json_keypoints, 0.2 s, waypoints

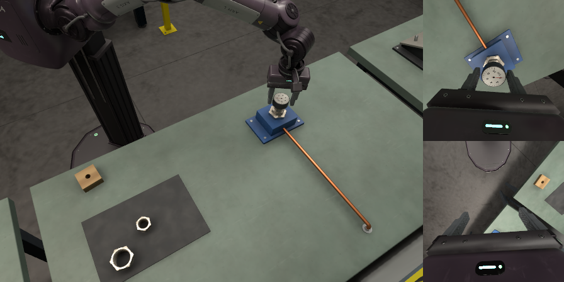R 375 24 1197, 0 0 -100, 0 100 0, 110. L -45 780 966, 0 0 -100, 25 -97 0, 58. Base. Camera 598 789 1642, -52 -20 -83, -35 94 0
{"right": {"points": [375.4, 24.4, 1316.9, 375.2, -40.8, 1197.0, 375.2, 89.2, 1196.8]}, "left": {"points": [-45.1, 779.8, 1086.3, -35.4, 741.8, 966.3, -55.0, 817.6, 966.3]}, "base": [0.0, 0.0, 0.000]}

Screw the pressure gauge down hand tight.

{"right": {"points": [375.0, 24.3, 1316.9, 374.9, -40.8, 1197.0, 375.0, 89.2, 1196.9]}, "left": {"points": [-45.2, 779.6, 1086.3, -20.1, 749.4, 966.4, -70.6, 809.3, 966.3]}, "base": [0.0, 0.1, 0.000]}
